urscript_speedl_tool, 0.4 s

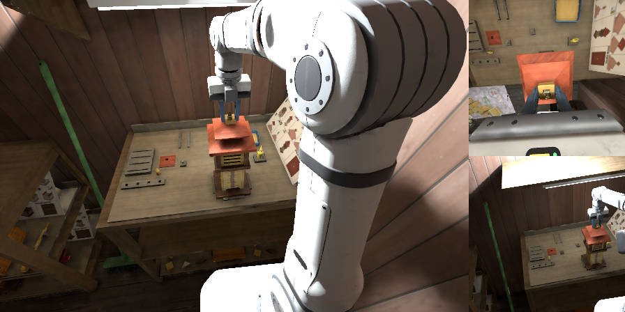R -14 367 515, 0 100 0, 99 0 16, 32. Head -6 46. Camera 722, 0 72 69, 100 0 0

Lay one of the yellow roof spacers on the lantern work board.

speedl(in_tool([0.000, 0.000, -0.026, 0.00, 0.00, 0.00]), a=5)
rq_move(191)
set_head([0.00, 0.00])
